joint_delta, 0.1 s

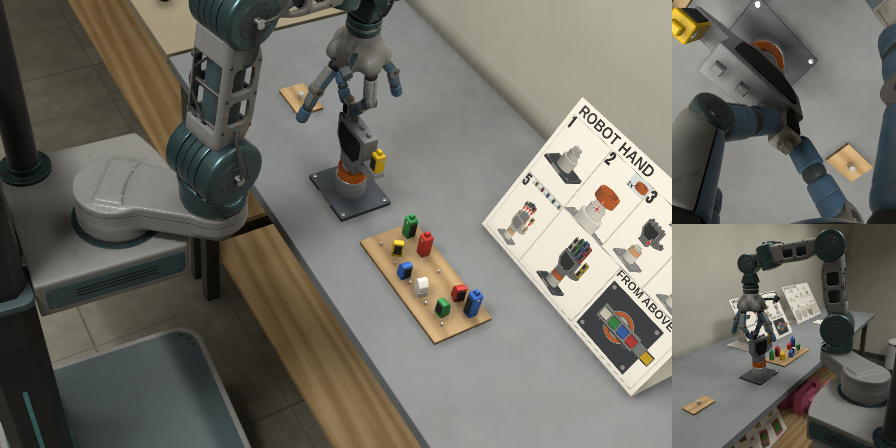R joints 33 -52 1 108 -4 72 -71, 498 19 1048, -2 2 -100, -6 100 2, 16, tips 0 -17 156, 98 0 156, 0 18 156, -97 0 156. Torso joints 594. Base. Camera -135 -1031 2044, 35 58 -73, 90 -43 9

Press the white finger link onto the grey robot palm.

R496508491478491532506506t500497500i500500500m500503500r500500500 B500500500
